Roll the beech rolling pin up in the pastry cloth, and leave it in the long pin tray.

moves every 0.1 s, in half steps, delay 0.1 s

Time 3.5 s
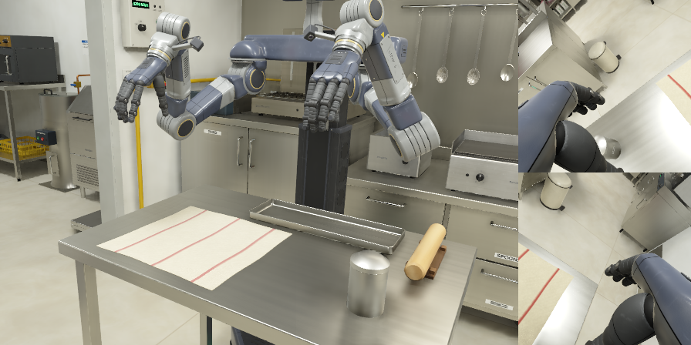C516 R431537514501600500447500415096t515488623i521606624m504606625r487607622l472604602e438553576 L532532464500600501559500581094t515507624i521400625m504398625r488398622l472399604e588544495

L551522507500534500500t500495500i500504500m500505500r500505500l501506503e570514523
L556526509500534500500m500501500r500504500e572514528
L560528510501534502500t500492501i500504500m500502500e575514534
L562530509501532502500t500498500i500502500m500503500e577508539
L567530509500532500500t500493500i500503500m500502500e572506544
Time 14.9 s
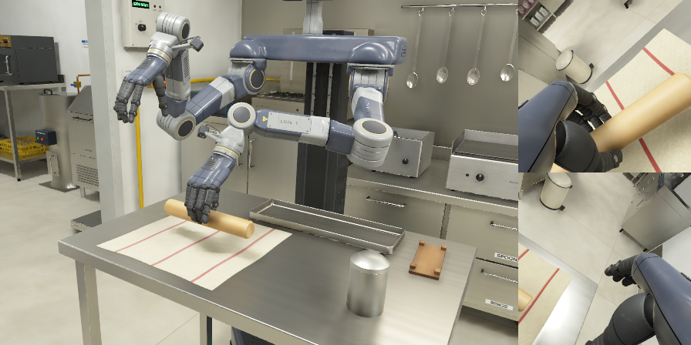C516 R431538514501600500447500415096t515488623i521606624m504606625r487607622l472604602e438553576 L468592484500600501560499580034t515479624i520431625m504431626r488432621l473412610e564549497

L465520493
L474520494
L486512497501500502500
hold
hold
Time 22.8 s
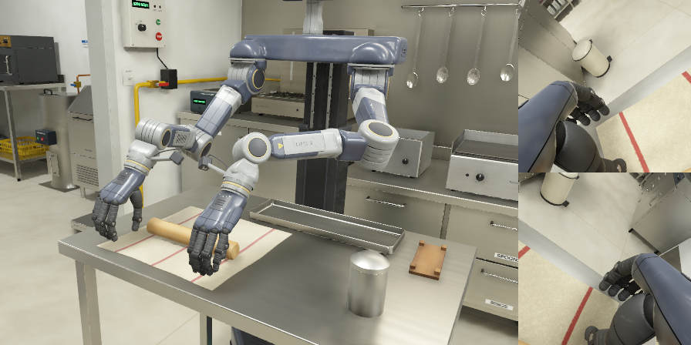C516 R424599479500600498448498415049t515515624i521579625m504579625r488579622l473581609e451570578 L477600446498600498553502585060t515491625i521417626m504416626r488416621l472413609e567549497

hold
hold
hold
R502498504
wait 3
R499502503 L502502504t500496500i500505500m500505500r500505500l500505500
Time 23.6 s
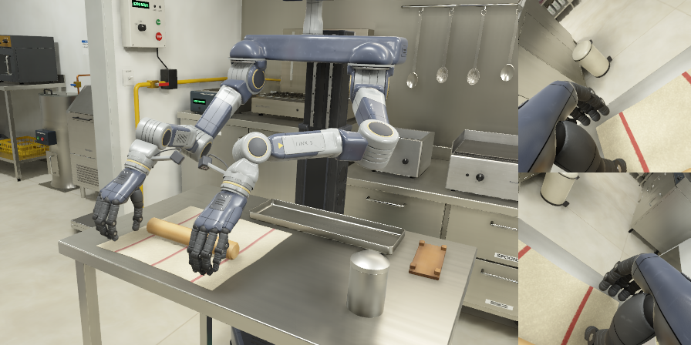C516 R424599480500600498448498415049t515515624i521579625m504579625r488579622l473581609e451570578 L477600446498600498553503585060t515491625i521417626m504416626r488416621l472413609e567549497

R499506503 L502506504
R502510504 L501510502t500496500
R502512504 L501510502m500502499
R501512502 L502512504t500491499i500505499m500503499
R499510503 L502512504t500499500i500501500m500501500
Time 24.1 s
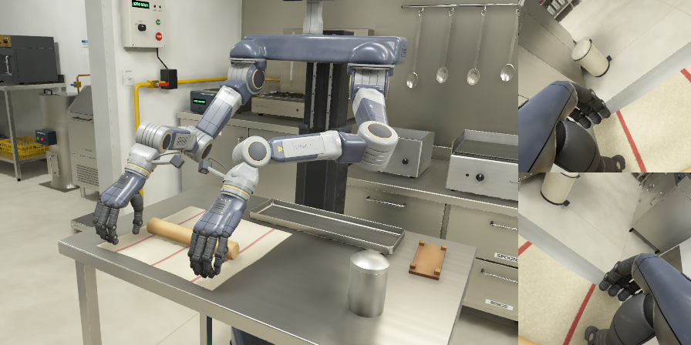C516 R424601480500600498448498415049t515515624i521579625m504579625r488579622l473581609e451571579 L477603447498600498553503585050t515486625i521422626m504421625r488421621l472418609e567550498

R501508502 L501512502i500499500m500499500
R500506504 L501508502t500503500
R502504504 L501504502
hold
hold
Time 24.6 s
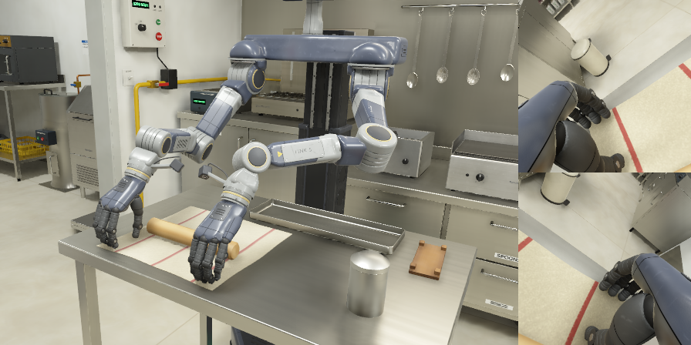C516 R424604480500600498448498415049t515515624i521579625m504579625r488579622l473581609e451572579 L478605447498600498553503585049t515485624i521422625m504421625r488421621l472418609e566552498

hold
R501500502 L501498502
R501502502 L501500502
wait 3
R501500502 L501500502
R501502502 L501502502
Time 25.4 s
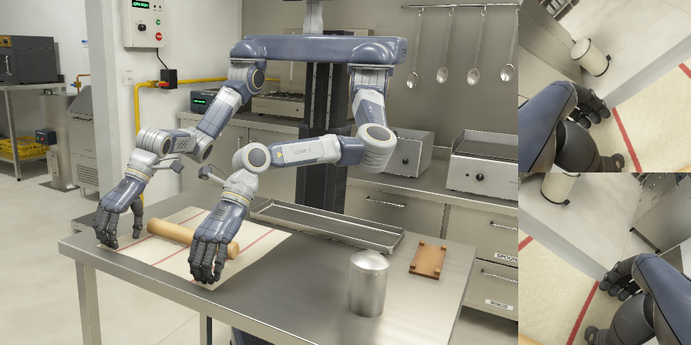C516 R424604480500600498448498415049t515515624i521579625m504579625r488579622l473581609e452572579 L477606446498600498553503585049t515485624i521422625m504421625r488421621l472418609e566552498

hold
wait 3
R501502502t500500501 L501502502
R501504502
hold
hold
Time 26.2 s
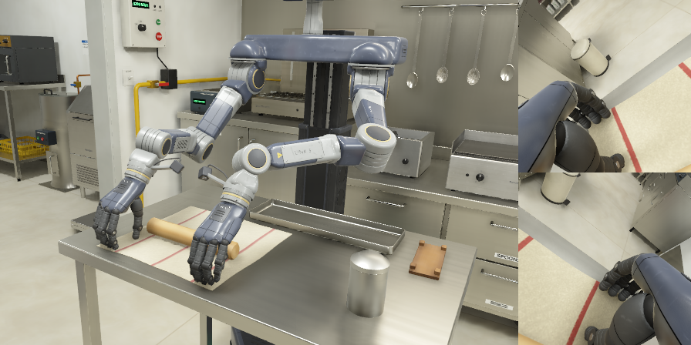C516 R424604480500600498448498415049t515515625i521579625m504579625r488579622l473581609e452571579 L477606446498600498553503585049t515485624i521422625m504421625r488421621l472418609e566552499

R501508502 L501504502
L501506502
R502510504
hold
R499510503
Lt501501501
Rt500504500i500496500m500496501r500496500l500496500 Lt501496501i500504500m500504500r500504500l500505500
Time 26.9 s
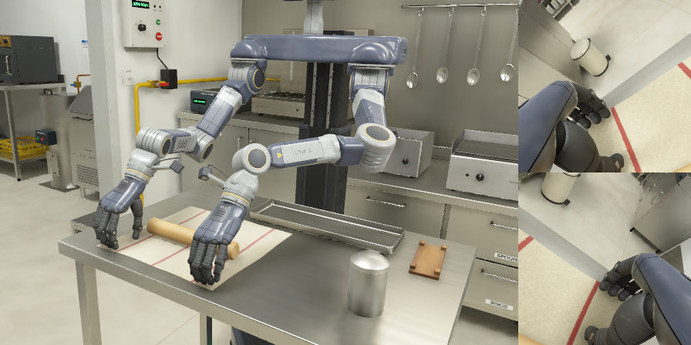C516 R424604480500600498448498415049t515515625i521579625m504579625r488579622l473581609e452571579 L477606447498600498553502585049t515485624i521422625m504421625r488421621l472418609e566552499

Rt500505500i500495500r500495500l500495500 Lt500495500i500505500m500505500r500505500
Ri500495500m500495500r500495500l500495500 Li500505500m500505500r500505500l500505500
Rt500505500i500495500m500494500r500495500l500495500 L500508500t500495500i500505500m500505500r500505500l500505500
Rt500505500i500495500m500494500r500495500l500495500 Lt501496500i500505500m500505500r500505500l500505500
Rt500506500i500495500m500495500r500495500l500495500 Lt501496500i500505500m500505500r500505500l500505500
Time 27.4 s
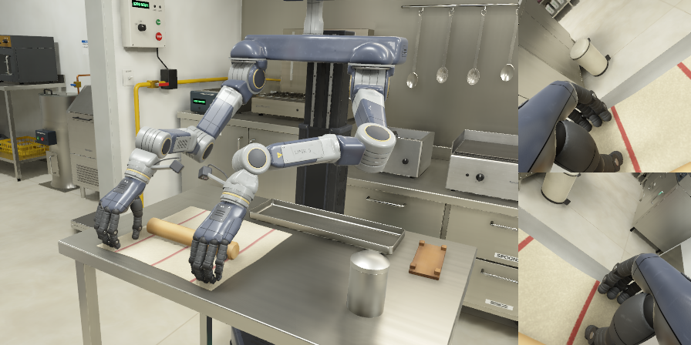C516 R424604480500600498448498415042t515516625i521573625m504573625r488573622l473575609e452571579 L477606447498600498553502585040t514482624i521427625m504427625r488427621l472425609e565552499

Rt500506500i500495500m500494500r500495500l500495500 Lt501495500i500505500m500505500r500505500l500505500
Rt500507500i500495500m500494500r500495500l500495500 Lt501495500i500505500m500505500r500505500l501505500
Rt500507500i500494500m500494500r500495500l500495500 Lt501495500i500505500m500505500r500505500l501505500
Rt500508500i500494500m500494500r500495500l500495500 Lt501494500i500506500m500505500r500505500l500505500
Rt500509499i500494500m500494500r500495500l500495500 Lt501494500i500506500m500505500r500505500l500505500
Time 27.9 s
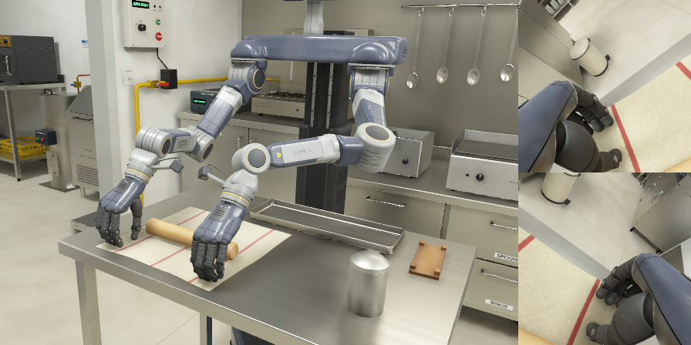C516 R424604480500600498448498415029t515520625i521565626m504564626r488565622l472567609e452571579 L477606447498600498553502585028t514478625i521435626m504435625r488435621l473433609e565552499

Rt500509499i500494500m500494500r500495500l500495500 Lt500494500i500506500m500505500r500505500l500505500
Rt500508499i500494499m500494499r500495500l500495500 Lt500494500i500506500m500505500r500505500l500505500
Rt501507500i500494500m500494500r500495500l500495500 Lt500494500i500506500m500505500r500505500l500505500
Ri500495500m500494500r500494500l500495500 Lt500493500i500506500m500505500r500505500l500505500
Rt500506500i500495500m500495500r500494500l500495500 Lt500493500i500506499m500505500r500505500l500505500
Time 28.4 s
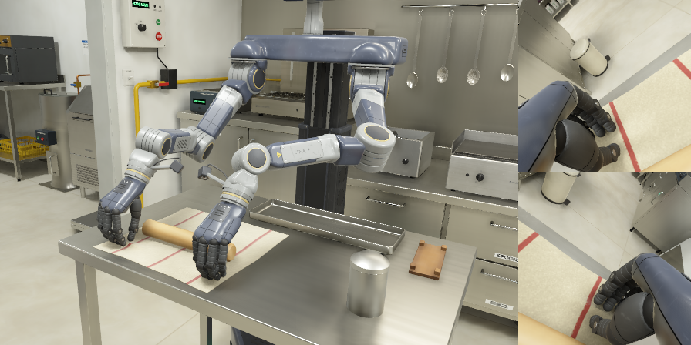C516 R424604480500600498448498415010t515530624i521555625m504555625r488557622l472559609e452571579 L477606447498600498553502585013t515471625i521445626m504443625r488443622l472441609e565552499

Rt500507499i500494499m500494499r500494500l500495500 Lt500493500i500507499m500505500r500505500l500505500
Rt500507500i500494499r500494500l500495500 Lt500493500m500505500r500505500l500505500
Rt500506500m500497500r500495500l500495500 Lt500493500m500505500r500505500l500505500
Rt500506500l501496500 Lt500493500m500505500r500504500l501504500
Rt501506498 Lt500492499r500503500
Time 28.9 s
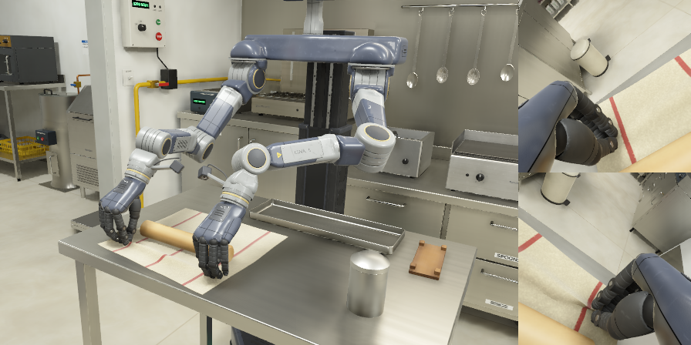C516 R424604480500600497448498415000t515535625i521549625m504548626r487548622l472552609e452571579 L477606447498600498553503585000t515463625i522452625m504450626r487450622l472449609e565552499

Rt501511496i499495498m500497498 Lt501491499
Rt502515495i499493497m500496498 Lt501493498m500502499
Lt501489496i499505498m501503498
Lt502486494i498507497m501504497
Rm501496498
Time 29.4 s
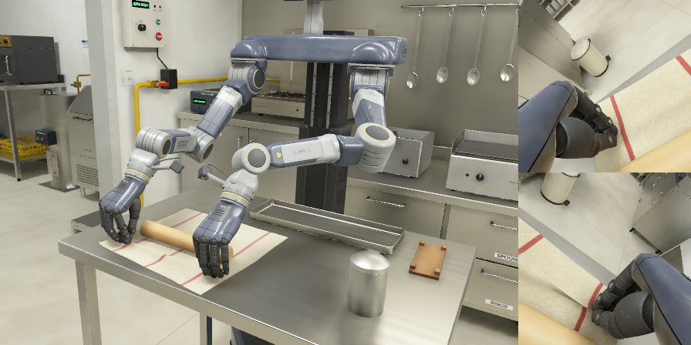C516 R424604480500600497448498415000t515538625i521544623m503547626r488547622l473549609e452571579 L477606447498600498553503585000t515459625i522450625m504453626r487453622l473451609e565552499

Lm500504498
hold
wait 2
R497508497502500499500i500497499m500497498r500501500l499500500
R492508492504500498500t501505498i500505502m500504500r499507500l499506501
R491508489506500498500t501494499i501515502m500516501r499516500l498515501
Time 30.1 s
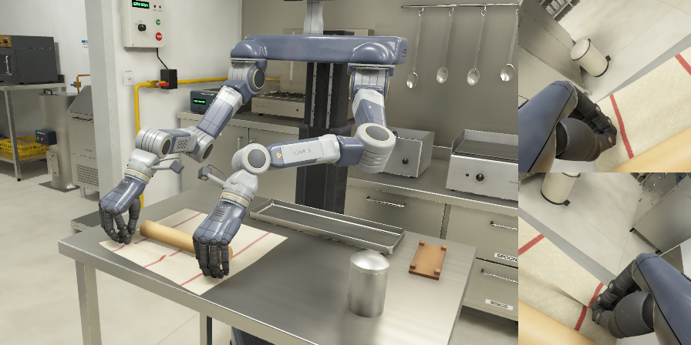C516 R423604479500600498448498415000t514537625i521545624m504547626r488547622l473549609e452571579 L477606447498600498553503585000t515458624i520450625m504453625r487453622l473451609e565552499

R492508490t500488500i501520501m500519500r500518500l500517500
R494508496502500499500t500486501i500519501m500517500r501512500l501515499
Rt500488500i499518499m500514499r501508500l501508499
Rt500490500i499515499m500510500l501504499
Ri499513499l500502500
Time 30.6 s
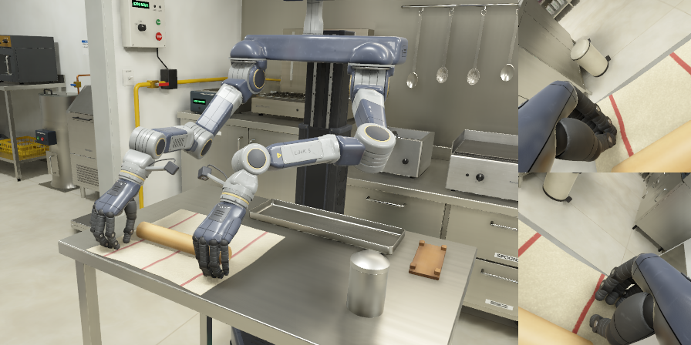C516 R422605477501600500448501415022t515529624i521564624m504567624r488566622l472569609e451567575 L477606447498600498553503585000t514458624i520450625m504453625r487453622l473451609e565552499

R501506502t500497501i500508501m500505501r500499500l500499500
Rt501509499i500496501m500500501
Rt502523494i500486499m500495500
Rt504535486i500478496m500490498
Rt503529486i500482495
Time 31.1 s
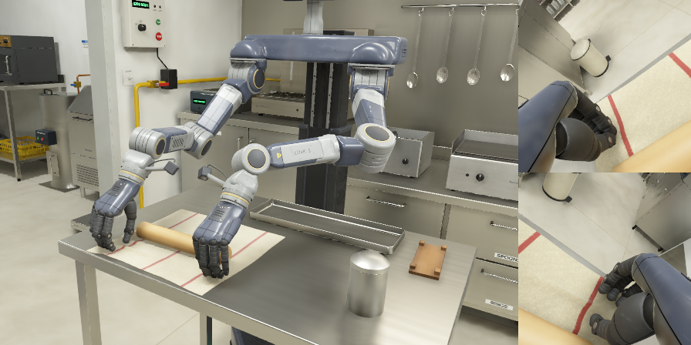C516 R422605477501600500448501415021t516534622i521570624m504570624r488567622l472569609e451567575 L477606447498600498553503585000t514458624i520450625m504453625r487453622l473451609e566552499

Rt498479506i501506502m500502502r500502500l500502500
Rt497470510i500511504m500506504
Rt498473509i500512504m500507504
Rt499488503i500510503m500507503
Rt500497501
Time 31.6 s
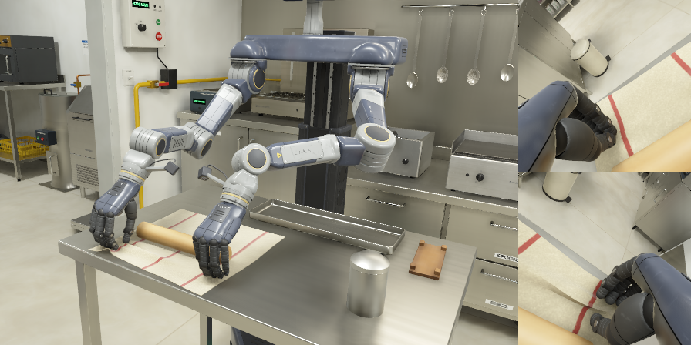C516 R422604477501600500448500415024t515528624i521567625m504566625r488569622l472571609e451567575 L477606447498600498553503585000t515458624i520450625m504453625r487453622l473451609e566552499

Rm500505501
Rt500501500
Ri501503500
Rm500502501
Ri501502500m500501501
Rm500501500
Ri500501500m500501500
R502506504i500500499m499500500 L504502500
R502496504t500500499i500499499m500499500 L504492500
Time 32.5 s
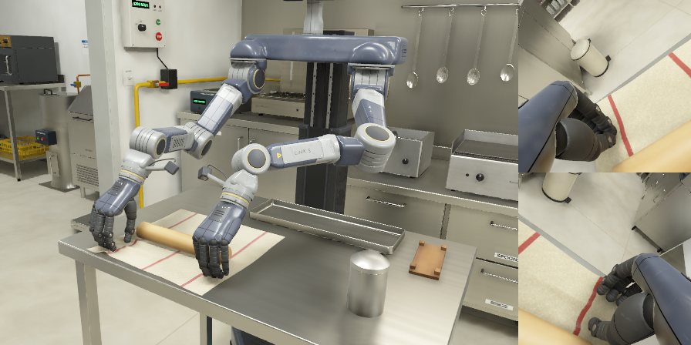C516 R422604477501600500448500415030t515525625i522571626m504570626r488569622l472571609e451567575 L477606447498600498553503585000t514458624i521450625m504453625r487453622l473451609e565552499

R501484502i500498500 L502482499
R497476499i500498500 L497476493504500498500t502488496
R496476495m500499500 L492480486507500497500e470472495
R492488492t500500501i500499500 L483488481
R492496490 L480494478t501495499i500502500m500497500r500496500l500496500
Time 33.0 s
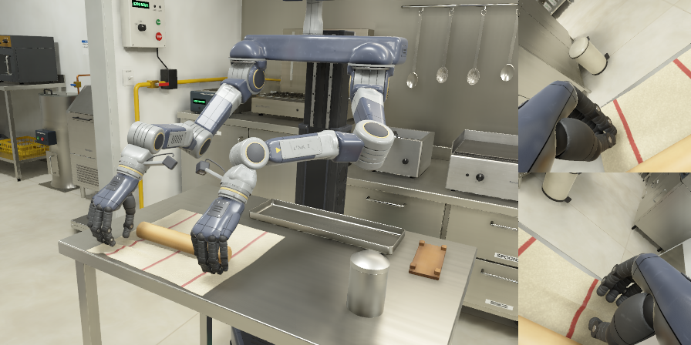C516 R421601476501600501448501415029t515526624i521569625m504569626r488569622l472571609e451566574 L476603445500600501552499585000t514458624i520450625m504453625r487453622l473451609e563549498

hold
L499498498
Lt501494498m500500499
Li500504498
Lt501494498
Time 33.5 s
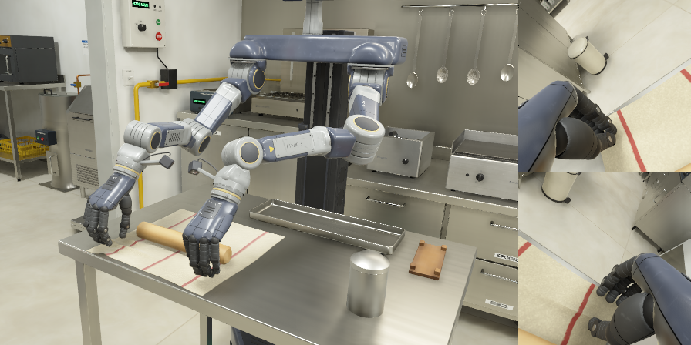C516 R420600475501600501448501415028t515526625i521569625m504569626r488569622l472571609e450564573 L474602441500600502553499585000t514458625i521448626m504450625r487449622l473447609e559547498

Lt501492497i500505498m501502499
R501500502 L501500502t502490497i499506498
R501500502 Lt502490496i499507498
L502500504
Lt501492497i499506497m500502499
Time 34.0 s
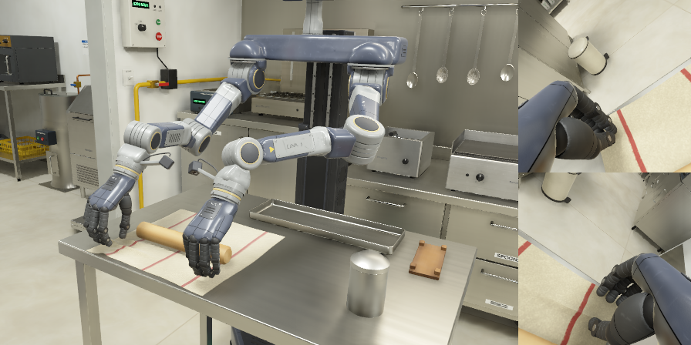C516 R420601475501600501448501415028t515526625i521569625m504569626r488569622l472571609e450564573 L474602441500600502553499585000t515456624i521448626m504450625r487449622l473447609e559547498

hold
L501498502t501491497i499506498
Rt500499500m500501500r500501500l500501500 Lt502489497i500507498m500503499
Rt500490500i500509500m500509500r500509500l500509500 Lt502495498i500503499m500498500r500496500l499496501
Rm500510500r500510500l500510500 Lt501511501i500489501m500491501r500488501l498486501
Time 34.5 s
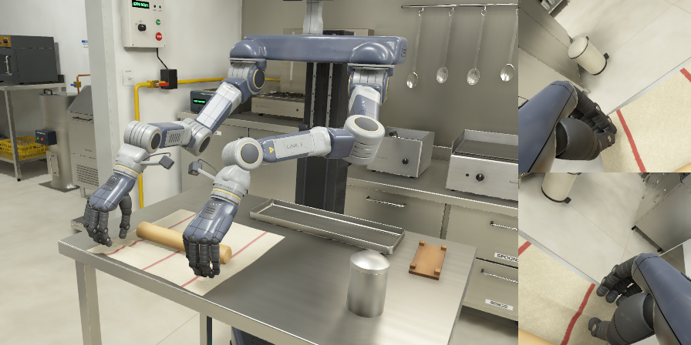C516 R420601475501600501448501415028t515526625i521569625m504569626r488569622l472571609e450564573 L474602441500600502553499585000t514456624i521448626m504450625r487449622l473447609e559547498

Lt501524501i500478500m500479501r500477501l499478501
Lt500527500m500478500r500482500l500482500
Li500483499l501489499
Li500492499m500490499r500492499l501492499
Lm500495500
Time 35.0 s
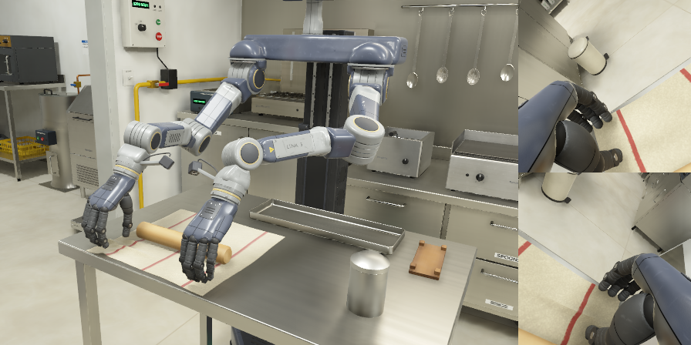C516 R420601475501600501448501415047t515516625i521578625m504579626r488579622l472581609e450564573 L474602441500600502553499585040t515481624i521426626m504427625r487427622l472425610e559547498

hold
hold
hold
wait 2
R501502502 L502502504
R503508501 L502506504
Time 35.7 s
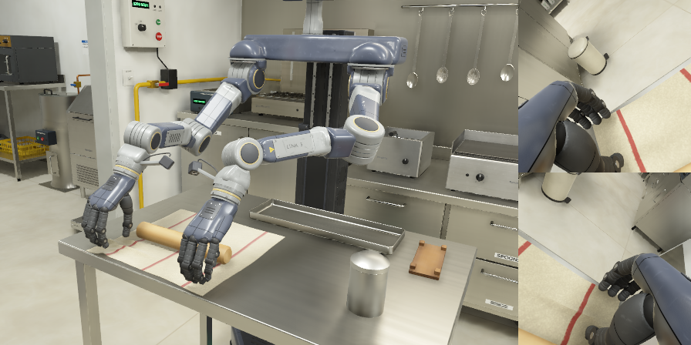C516 R420601475501600501448501415047t515516625i521578625m504579626r488579622l472581609e450564573 L474602441500600502553499585047t515484624i521422625m504422625r487421622l472419610e559547498

R503512501 L499512503
R501512502 L499514503
R500514504 L501514502
R502516504 L503512501
R502514504 L503512503
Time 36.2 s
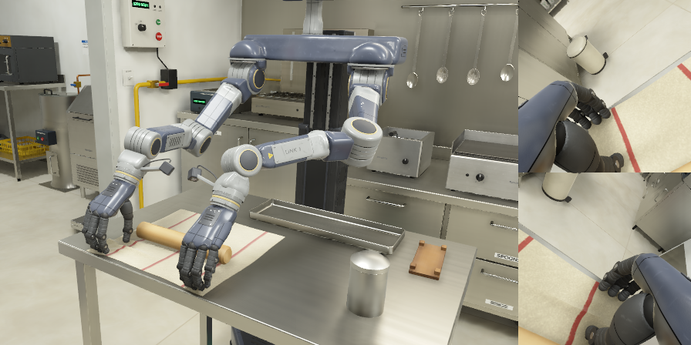C516 R420604474501600500448501415047t515516625i521578625m504578625r488579622l472581609e451565573 L473606441500600502553499585047t515484624i521422625m504422625r487421622l472419610e558548499

R502518504 L503514503
Ri499501500 L503516501
hold
Rt501499500 Lm500499501
Li499499500
R502518504t501502499i500499500m500499500r500498500l500498500 Lt501498500i499501500m500500501r500502500
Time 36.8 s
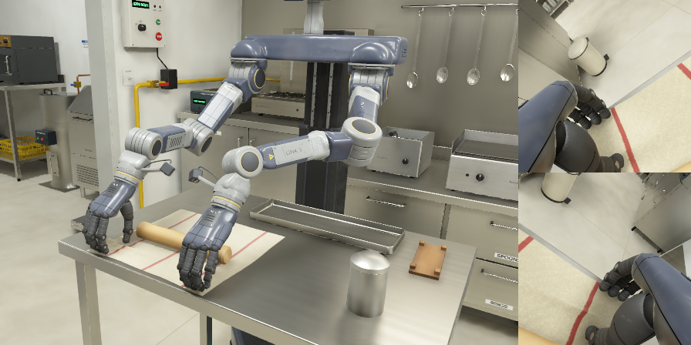C516 R420604474501600500448500415048t514515625i521578625m504578625r488579622l472581609e451564573 L473606441499600500553500585047t515485624i521422625m504423625r487421622l472419610e557549499

R503518507t501504500r500494500l500494500 L505514507t501496500i500501500r500506500l500506499
R505518511t502520497i500490499m500495499 L506516510t502480497i500510499m500504500
R505518511t503534491i500482497m500491498 L506516510t503466491i500518497m500509499
Rt504539486i500478495m500488497r500497500l500497500 Lt504462486i500521495m500512497r500503500l500503500
Rt502523491m500490498r500494500l500494500 Lt502478492m500510499r500506500l500506500
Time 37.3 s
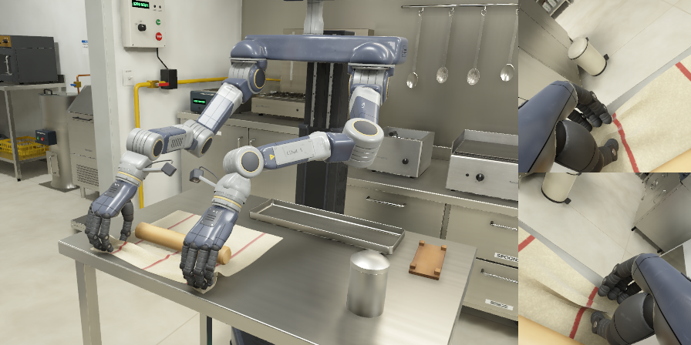C516 R420605475501600499448500415013t517540619i520565623m504571623r488573622l472575609e451566574 L474607442499600500553500585013t517460619i521435623m504430623r487427622l472425609e558550499

Rt500502501i500495500m500495501r500492500l500492500 Lt500498501i500505500r500508500l500508500
Rt499493504i500499501m500499502r500492500l501493500 Lt499507505i500501501m500501502r500507500l500507500
Rt499490505i500500501r500493500l501494500 Lt498510505i500500501r500506500l501506500
Rt499491504i500501502m500500502l500495500 Lt499509504i500499502m500500502r500504500l501504500
R504514509t499493503i500503502m500501502r500498500l500498500 L507510506t499507503i500497502m500499502r500502500l500502500
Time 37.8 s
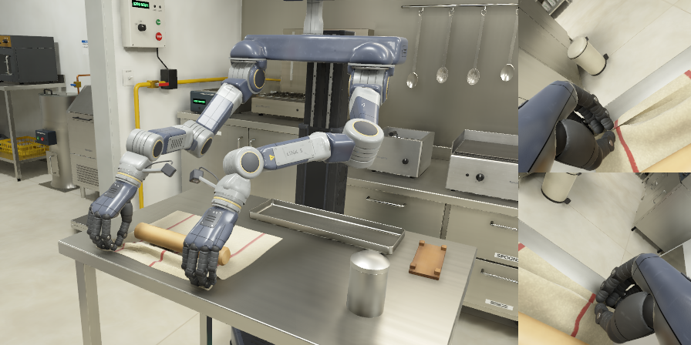C516 R420605475501600499448500415003t516543620i521559623m504563623r488563622l473565609e451566574 L474607442499600501553500585005t516459621i521441623m504437622r487437622l472435609e559550499

R505514513t499489504i500506502m500504502r500503500l500503500 L511510511t499509502i500494502m500496502r500497500l500497500
R505516513t499486504i500509502m500506502r500507500l500507500 Lt499512503i500492502m500494502r500493500l500493500
Rt500488502m500505501l500507500 Lt499511502i500493501r500493500l500493500
Rt500489501i501507501m500504501 Lt500510502i500493502m500495502
Rt500489501i501507501m500504501 Lt500510501i500494501
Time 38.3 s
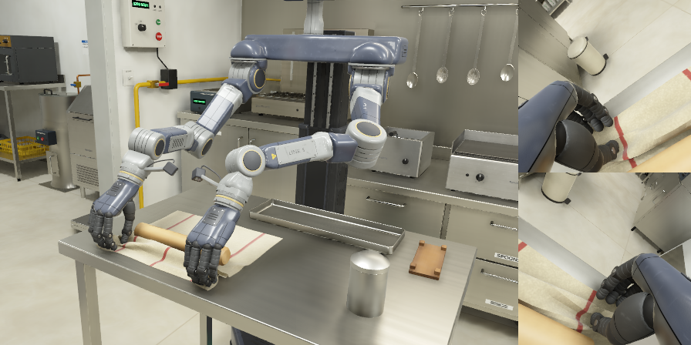C516 R421605476501600499448499415020t515531623i521564625m504567625r488568622l472570609e451567575 L475606444499600501553500585020t515469624i521435625m504434624r487432622l472430609e560550499

Rt500491501 Lt500509501i500494501m499496501
Rt500492501i500506501 L503516503t500507501
Rt500494501m500503501 Lm499496502
Rt500501500i500501500m500501500r500496500l500495500
Rt501509499i500497500m500499500
Rt501516497i500493499m500497499
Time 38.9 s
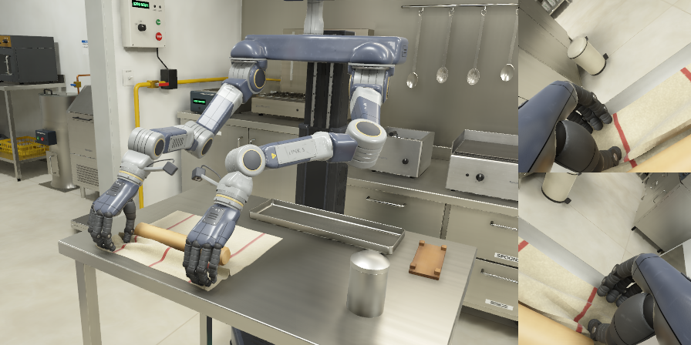C516 R421604476501600499448500415030t515524624i521569625m504569625r488568622l472570609e451567575 L475606444499600501553500585030t515476624i521431625m504432625r487431622l472429609e560550499

Rt502519495i500491498m500495499
Rt501511497i500494499r500498500l500499500 Lt500502501m501497502
R502516504t500499501i500500501m500499501r500497500l500498500 L502516499i501498501
R497514497t499493503i500503502 L500516494
R492512492t499493503r500497500l500497500 L495516489t500501500m500496501
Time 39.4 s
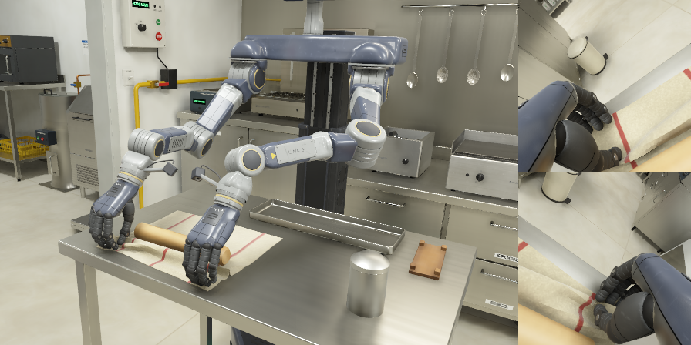C516 R421605476501600499448500415006t516541620i521560623m504563623r488563622l472565609e451567575 L474606444499600501553500585031t515477625i521431625m504432625r487431622l472429609e560550499

R491512489t499494502m500501502 L492514486t500499499
R490514487r500498500l500498500 L492514486t500498499
R490514487l500498500 L492512486i500497500
R492508490t500497501r500499500 L495508487t500498500
R497498497i500503501 L498496494
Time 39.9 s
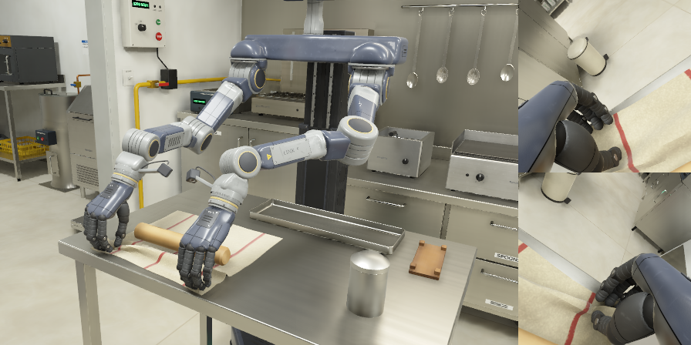C516 R419605472501600500448500415012t515534623i521560624m504562624r488560622l472562609e451562570 L472606440499600501553500585030t515477624i521432625m504431625r487431622l472429609e555548500

R500486504 L504484500t500498500i500501500m500499501r500505500l500505500
R502474514r500499500 L514474507t500499500i500501500m500501500r500501500l500500501
R504470526 L524470516r500499500l500499500e531490487
R508478540500500500500t500493500i500505500m500505500r500509500l500509500 L537478526
R510490546 L539490527
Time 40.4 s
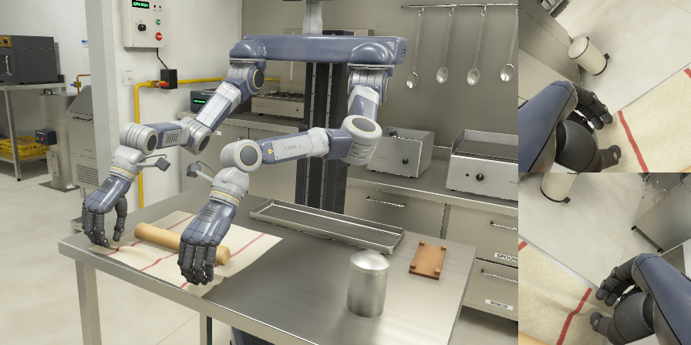C516 R418601474501600500448501415016t515532624i521563625m504563625r488558622l472561609e450563572 L474602440500600501552499585029t515475624i521431625m504431626r487432622l472430609e559547498

R512502534r500509500l500508500 L530504524
R510506520 L514506518
R505504511 L505506511
hold
hold
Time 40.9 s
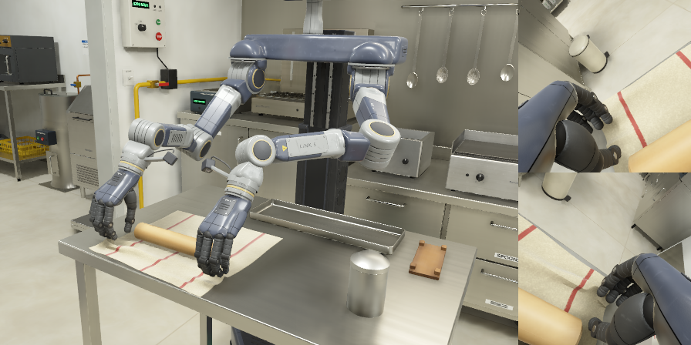C516 R420600482501600501448501415028t515525624i521568625m504568625r488569622l472570609e450569578 L480602445500600501552499585029t515475624i521431625m504431626r487431622l472429609e567549497

R503498501
hold
hold
L501498502
hold
R501498502
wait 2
Lt500497500i500495500m500494500r500495500l500495500
Lt501489500i499485500m500488500r501486501l503496501
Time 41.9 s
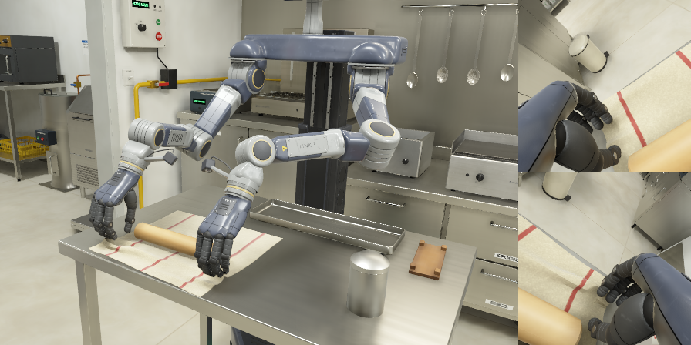C516 R420600482501600501448501415028t515525624i521568625m504568625r488569622l472570609e450569578 L480602445500600502553499585029t515475624i521431625m504431626r487431622l472429609e567549497

Li499483501m500483503r501483502l503485498
Li499487501m500482502r501483501l502485497
Li500493501m500482501r500483499l500485497
Li500494500m500485498r499484498
Li500493500m500486497r499487498l500495499
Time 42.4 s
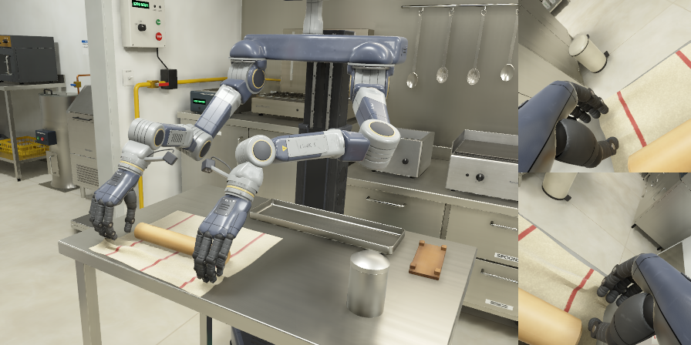C516 R420600482501600501448501415028t515525624i521568625m504568625r488569622l472570609e450569578 L480602445500600502553499585039t516464624i520412627m504408628r488408623l475411607e567549497

Li500494500r500492499l499496499
Li500494500r500495500l499496499
Li500494499l499497499
Li500493498l500497499
Li500492498
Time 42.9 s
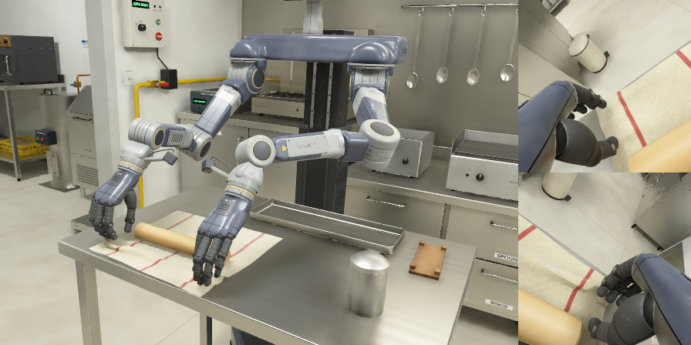C516 R420600482501600501448501415028t515525624i521568625m504568625r488569622l472570609e450569578 L480602445500600502553499585051t516464624i521402626m504394625r488393622l473404605e567549497

Rt500505501i500508501m500508500r500509500l501509500 Li500495499l500498500
Rt501512501i500517501m500513501r500515501l503508500 Ll500498500
Ri499517501m500517503r501517501l503516498 Li500499500l499497499
Ri499512501m500518502r500517500l501515497 Ll499495498
Ri500507501m500518501r500518499l500513497
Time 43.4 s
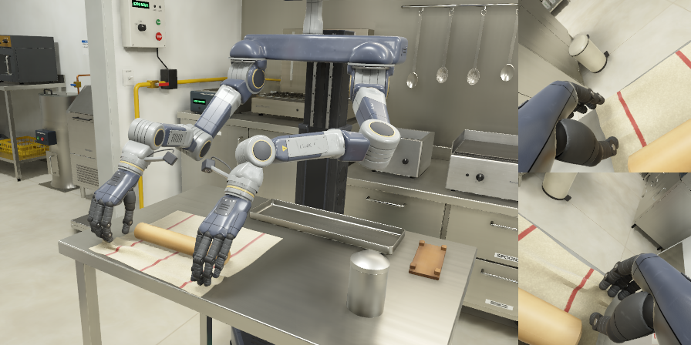C516 R420600482501600501448501415033t516534625i521583626m504581627r488583623l474580609e450569578 L480602445500600502553499585054t516464624i521395625m504394625r488393622l473399604e567549497

Ri500506500m500516499r500515499l499509498
Ri500507500m500514498r500511499l499506499
Ri500507500r500507499l499505499
Ri500506499l499506498
Ri501509498m500501499l499507496
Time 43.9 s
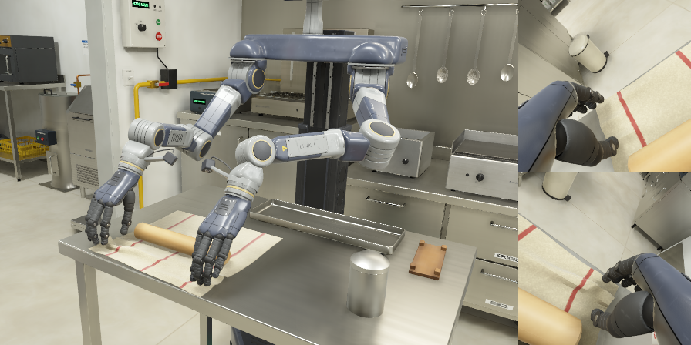C516 R420600482501600501448501415049t516537625i520596627m504605626r488605622l473598606e450569578 L480602445500600502553499585055t516464624i521394624m504394625r488393622l472397603e567549497

Ri501509498l499505497
hold
hold
hold
hold
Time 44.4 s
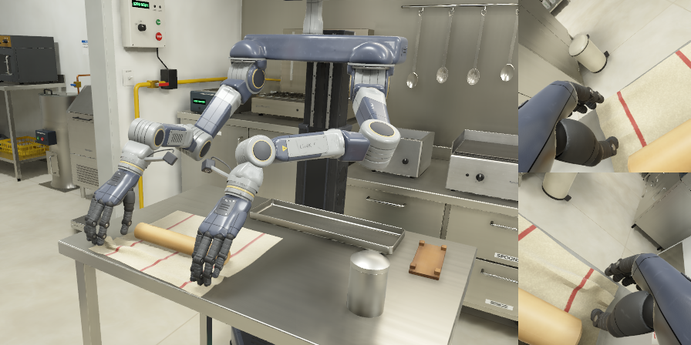C516 R420600482501600501448501415054t516537625i521606624m504606625r488606622l473601604e450569578 L480602445500600502553499585055t516464624i521394624m504394625r488393622l472397603e567549497

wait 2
R502502504 L501504502
R502508504 L501508502
R502514504 L500512504
R503516503 L500514504
R505516502e497502503 L500514504
R505514502 L500512504
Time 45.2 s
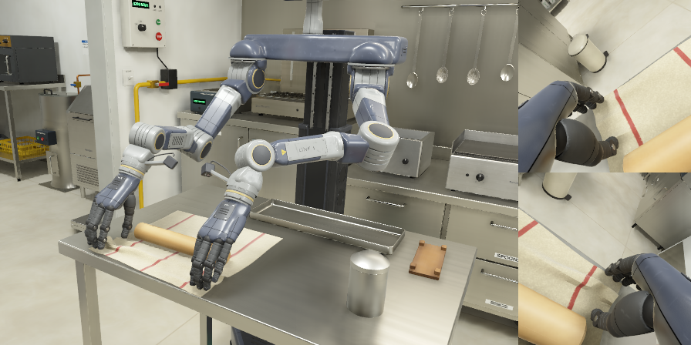C516 R421603482501600501448501415054t516537625i521606624m504606625r488606622l473601604e451570579 L480605445500600502553499585055t516464624i521394624m504394625r488393622l472397603e567551498

R502512504 L500512504
R503514503500500500500 L500510504
R503516503t501501498 L500512504
R501516502t501497499
Rt502495499 Lt502499500
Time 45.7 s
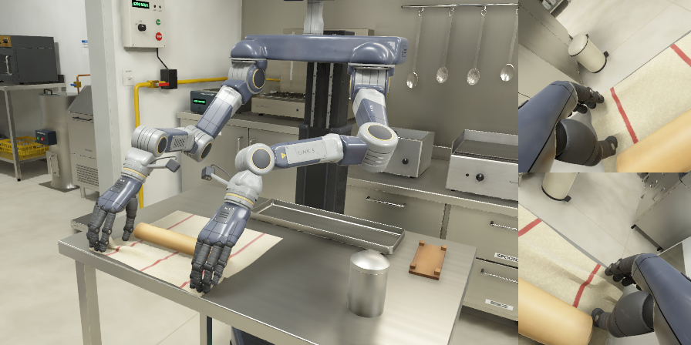C516 R421604482501600500448500415053t515538624i521606624m504607625r488606622l473602604e450571580 L480606446499600501553500585054t515463624i521394624m504393625r488393622l472397603e566552498

Rt501500499 Lt503497498
Rt501501500 Lt504497498i500503501m500507501r500505500l500505503
Rt500501501 Lt502498499i501507502m500518501r499514502l498510505
R502512504t500500502 Lt499502501i501517504r499518503l496512505
Rt500501502 Lt498503502i501516503m500517501r499518502
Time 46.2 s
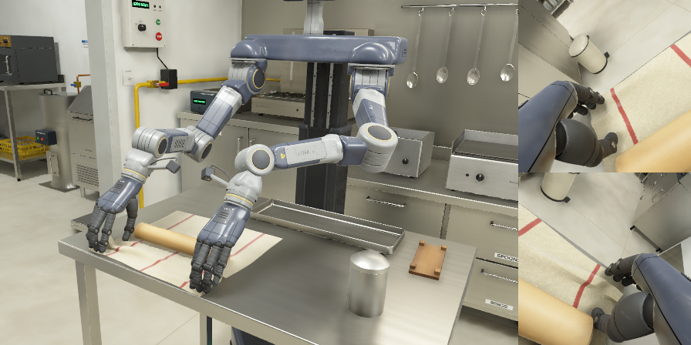C516 R421605482500600499448499415054t517538623i521606624m504606625r488606622l473602604e451571580 L479606446499600500553501585048t518460622i521397625m504397625r487399622l472402606e566552498

Rt501503501 Lt498503502i500514502m500514501r500517500l498502501
Rt501504499 Lt499502501i500510501m500513500r501512499l498497499
Rt502504498 Li500510500m500513500r501509498l499497499
Rt502501498 L503512503m500511500r501506498
Rt500498500 Li500509500
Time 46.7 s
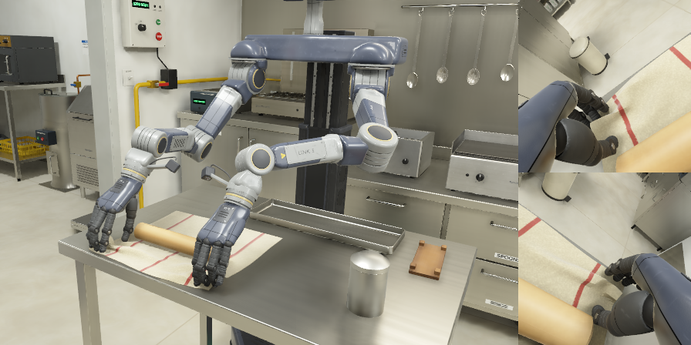C516 R421605482501600499448500415049t517542623i521606624m504607625r488606622l473602604e450571580 L479606446498600500553501585032t516463624i521411628m504420625r487424623l468411609e567552498

Rt498496502 Li500510500r500501499
Rt498496502 Li500510499
Rt498495502
Li500508499
Rt498494500 Li500507499
